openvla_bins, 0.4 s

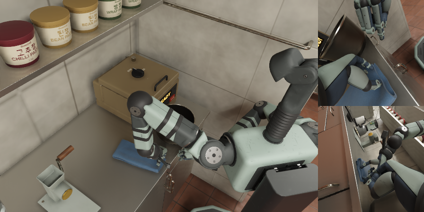R 106 260 1217, -57 44 70, -82 -21 -53, 0, tips 18 37 68, 14 40 104, 5 37 63, -8 34 56. L 10 275 1237, -8 76 65, -45 55 -70, 20, tips 12 -16 104, 13 -62 105, 5 -37 62, -8 -34 56. Camera 1086, 5 -71 -71

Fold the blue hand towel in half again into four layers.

128 128 128 128 128 128 0 128 128 128 128 128 128 128 128 128 128 128 128 128 127 127 128 128 128 65 128 128 128 128 128 128 128 128 128 128 128 128
